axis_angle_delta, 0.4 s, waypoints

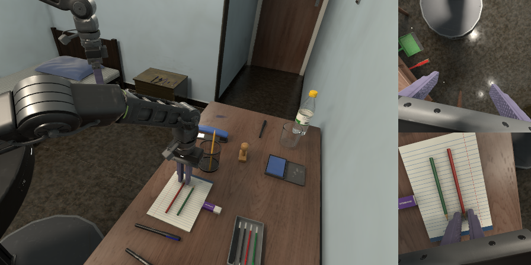R 636 -149 29, -1 -1 -100, -71 71 0, 16. L 429 228 247, 0 0 -100, 0 100 0, 110. Camera 450 -665 660, 33 72 -61, 93 -38 5

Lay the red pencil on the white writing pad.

right position: -2.5 -0.5 6.6; rotation: -0.91 -0.34 0.24 0.1; gripper: 5.6
left position: 0.0 0.0 0.0; rotation: 0.14 -0.99 0.02 0.1
